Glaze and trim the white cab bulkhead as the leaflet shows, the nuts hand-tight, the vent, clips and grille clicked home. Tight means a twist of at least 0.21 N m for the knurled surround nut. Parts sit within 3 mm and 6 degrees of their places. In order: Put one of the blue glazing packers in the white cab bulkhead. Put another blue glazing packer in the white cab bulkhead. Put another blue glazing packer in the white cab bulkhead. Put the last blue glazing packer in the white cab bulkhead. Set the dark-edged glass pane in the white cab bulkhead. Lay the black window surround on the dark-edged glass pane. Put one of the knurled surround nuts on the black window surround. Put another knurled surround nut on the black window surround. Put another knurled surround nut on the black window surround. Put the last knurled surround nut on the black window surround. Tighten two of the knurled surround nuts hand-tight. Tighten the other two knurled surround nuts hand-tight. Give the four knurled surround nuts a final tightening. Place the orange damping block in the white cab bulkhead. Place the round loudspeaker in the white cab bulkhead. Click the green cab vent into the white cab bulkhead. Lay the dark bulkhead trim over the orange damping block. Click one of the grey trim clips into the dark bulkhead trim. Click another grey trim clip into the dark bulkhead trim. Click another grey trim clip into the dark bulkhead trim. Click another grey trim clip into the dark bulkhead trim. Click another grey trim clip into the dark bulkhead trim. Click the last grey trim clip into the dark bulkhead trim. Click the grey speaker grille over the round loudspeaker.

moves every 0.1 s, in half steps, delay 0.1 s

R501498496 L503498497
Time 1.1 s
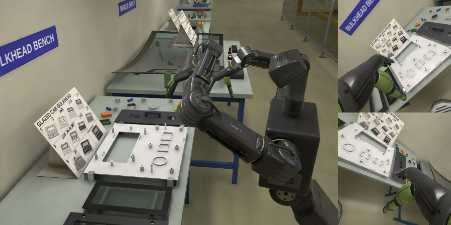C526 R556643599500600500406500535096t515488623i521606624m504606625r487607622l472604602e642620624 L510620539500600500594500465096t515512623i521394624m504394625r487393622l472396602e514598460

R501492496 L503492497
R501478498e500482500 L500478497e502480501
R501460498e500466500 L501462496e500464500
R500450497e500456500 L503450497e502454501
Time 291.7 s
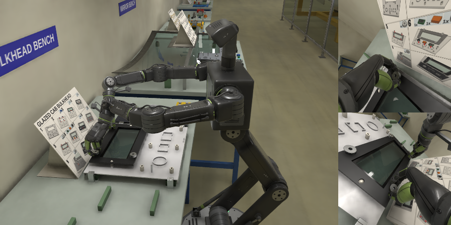C526 R420691611500600500503500400019t516529624i525563625m505564625r490542556l478542551e482639670 L411690550500600500562500578020t516471624i523436625m506435625r490459557l478459552e481634515

R498494499499522502500 L501498496500522500500r500499499
R498494499499526502500 L501498496500524500500
R498494499500530500500 L501498496500528500500
R498494499500540500500 L500498497500540500500e510492469
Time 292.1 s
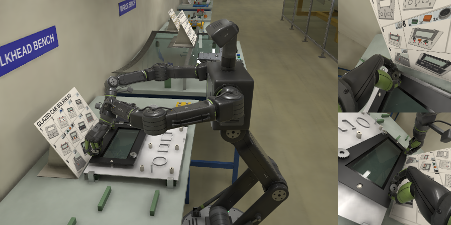C526 R420691611500600500487500401020t516529624i524563625m505564625r490542556l478542551e484640674 L411690549500600500574500567020t518471624i523436625m506436625r490458556l478458551e482634511

R497494500499548502500 L500496497500548500500t498468487r500499499
R497494500499550502500 L501498498502552501500
R497494500499546502500 L501498498502546501500t494468487i499515495m500512495
R497494500500534503500 L500496500500534500500
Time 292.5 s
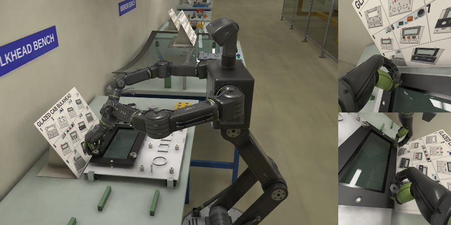C526 R420691611501600500455500411020t514529624i524562625m505564625r490542556l478542551e487637680 L411690549500600500592500539019t521471624i523436625m506438624r490457556l478458551e485633503

R497494500500524503500 L499496502500524500500t492468486m500510495
R496494502500520500500e499486502 L500496503500520503500
R496494502500518500500 L500496503500518503500
R497494500499518502500 L499496502500518500500t490468486e504496493
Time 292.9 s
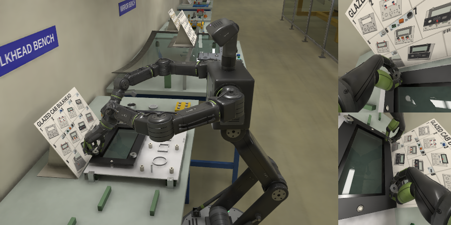C526 R420691611500600500440500420019t512529624i524562625m505564625r490542556l478542551e488634683 L411690549499600500597501523018t522471624i524436625m505439624r490457556l478458551e488633498

R496494502499518502500t507533486 L499496502500518500500
R502498501500496500500 L502498501500496500500
Lt488469486
Rt509533486
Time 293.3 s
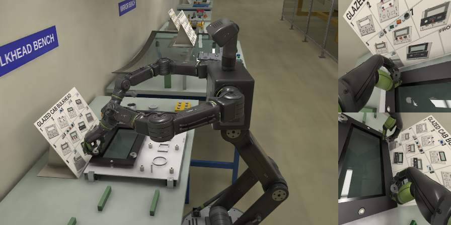C526 R420691611500600500437500422019t511529624i524562625m505564625r490542556l478542551e488634683 L411690549500600500598500520019t520470624i524436625m505438624r490457556l478458551e488633497

hold
hold
R500498500500512500500
R500498500500526500500 Lt490469486
R502498501500530500500
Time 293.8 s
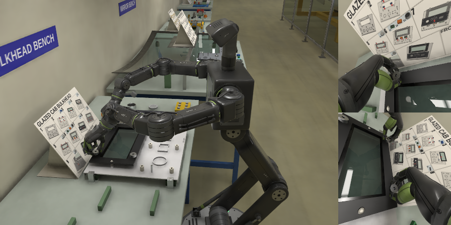C526 R420691611500600500435500424019t512529624i524562625m505564625r490542556l478542551e488634684 L411690549500600500598500521019t518471624i524436625m505438624r490457556l478458551e488633498

R500498503500530500500
R499498502502532501500t511533486i497484494
R499498502502532501500
R500498503500530500500
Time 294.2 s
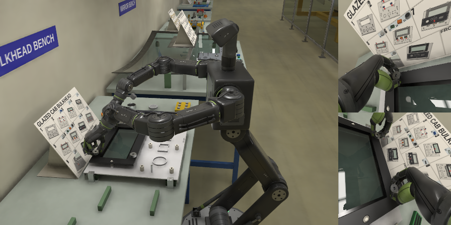C526 R420691611500600500420500440019t511529624i524561625m505564625r490542556l478542551e488631684 L411690549500600500598500521019t517471624i524436625m505438624r490457556l478458551e488633498

R500498503500530500500e494488492
R500498503501524498500 Lt491469487m501510496
R502498501501516498500t513533486m500483492
R500498503500512500500
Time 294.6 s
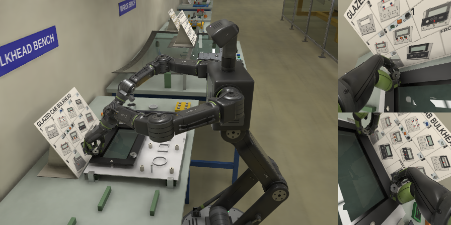C526 R420691611500600499410500457018t510529624i525561625m505565625r490542556l478542551e487629683 L411690549500600500598500521019t516471624i524436625m505438624r490457556l478458551e488633498

R500498503502512501500
R502498501502512501500
R502498501500512500500t514533485i496484493
R500498503500512500500
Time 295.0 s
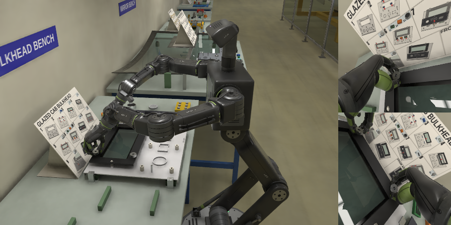C526 R420691611500600500407500464018t511529624i525561625m506565625r490542556l478542551e487629682 L411690549500600500598500521020t515471624i524436625m506437624r490457556l478458551e488633498

R502498501500512500500
R502498501500496500500t515533485 L502498501500500500500
hold
hold
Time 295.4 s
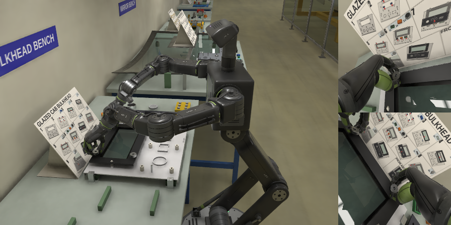C526 R420691611500600500406500467019t512529624i525561625m506565625r490542556l478542551e487629682 L411690549500600500598500522020t515471624i524436625m506437624r490457556l478458551e488633498

hold
hold
R503498500500474500500 L503498500500474500500
R503498500500450500500t514533485i495483493 L503498500500450500500
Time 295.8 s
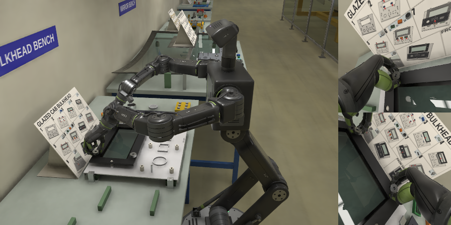C526 R420691611500600500407500463019t514529624i525561625m506565625r490542556l478542551e487630682 L411690549500600500597500525020t514471624i524436625m506437625r490457556l478458551e488633498

R503498500499464502500 L502498501500462500500
Rt509533486m500484493 Lt499469487i497514495m499513495
Lt502470487
R503496497t504532486 Lt503470488
